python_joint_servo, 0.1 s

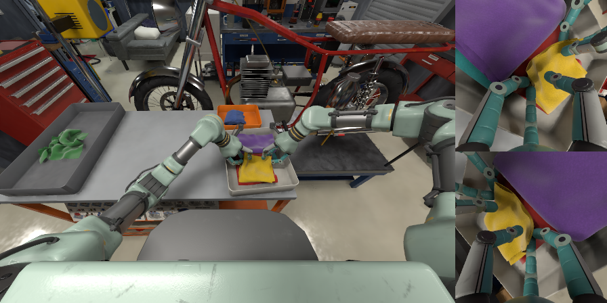R joints 94 44 -123 94 135 -51 122, 492 -182 934, -6 47 -88, 17 -86 -48, 15, tips 0 -24 146, 10 6 147, -10 6 147. L joints 42 9 -44 96 88 -110 171, 491 -66 936, 8 -52 -85, -21 -84 50, 22, tips 0 34 147, 10 -6 146, -10 -6 147. Torso joints 457. Base. Head 0 52. Camera 102 -2 1485, 61 0 -79, 0 -100 0
right.servo_j([1.636, 0.772, -2.143, 1.639, 2.357, -0.897, 2.135])
right.gripper.move(0.015)
right.move_thumb(0.000, -0.024, 0.146)
right.move_index(0.010, 0.006, 0.147)
right.move_middle(-0.010, 0.006, 0.147)
left.servo_j([0.731, 0.148, -0.766, 1.682, 1.541, -1.919, 2.984])
left.gripper.move(0.022)
left.move_thumb(0.000, 0.034, 0.147)
left.move_index(0.010, -0.006, 0.146)
left.move_middle(-0.010, -0.006, 0.147)
torso.move(0.457)
base.move(0.000, 0.000, 0.000)
head.move(0.000, 0.907)

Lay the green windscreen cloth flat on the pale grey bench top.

right.gripper.move(0.020)
right.move_thumb(0.000, -0.033, 0.147)
right.move_middle(-0.010, 0.005, 0.147)
head.move(-0.001, 0.907)
